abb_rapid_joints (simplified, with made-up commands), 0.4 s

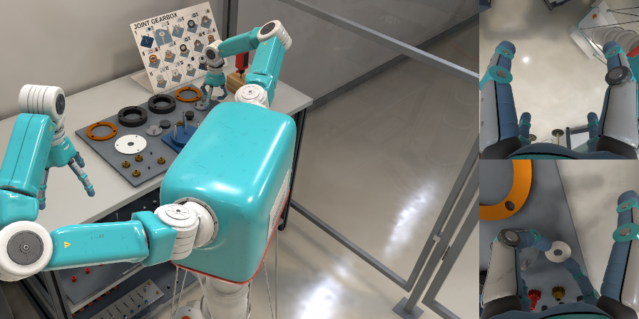R joints 86 107 -117 88 -69 59 -11, 314 -663 890, 0 -1 -100, -100 2 0, 26, tips 0 -21 111, 86 0 116, 0 19 111, -86 0 117. L joints 98 76 -46 115 -54 115 -16, 321 270 1206, 0 0 -100, 0 -100 0, 126, tips 0 73 123, 73 0 123, 0 -73 123, -73 0 123. Torso joints 430. Base. Camera -265 888 1947, 21 -74 -64, -94 -33 6
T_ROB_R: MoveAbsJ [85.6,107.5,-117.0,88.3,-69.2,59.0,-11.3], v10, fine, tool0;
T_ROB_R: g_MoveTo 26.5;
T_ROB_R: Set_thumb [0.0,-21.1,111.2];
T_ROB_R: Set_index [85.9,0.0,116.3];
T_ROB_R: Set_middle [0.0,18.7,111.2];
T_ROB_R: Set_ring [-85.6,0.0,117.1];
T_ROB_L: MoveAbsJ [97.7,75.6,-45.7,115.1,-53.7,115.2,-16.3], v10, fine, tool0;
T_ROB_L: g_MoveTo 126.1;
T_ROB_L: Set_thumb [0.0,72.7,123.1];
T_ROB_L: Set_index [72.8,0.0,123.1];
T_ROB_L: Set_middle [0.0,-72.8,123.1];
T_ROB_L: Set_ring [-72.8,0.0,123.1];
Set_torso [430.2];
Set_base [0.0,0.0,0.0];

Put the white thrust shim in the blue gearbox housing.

T_ROB_R: MoveAbsJ [91.2,113.4,-107.8,89.3,-72.4,74.4,-10.4], v300, fine, tool0;
T_ROB_R: g_MoveTo 11.9;
T_ROB_R: Set_thumb [0.0,-17.0,109.0];
T_ROB_R: Set_index [77.6,0.0,121.4];
T_ROB_R: Set_middle [0.0,11.9,107.9];
T_ROB_R: Set_ring [-78.6,0.0,120.3];
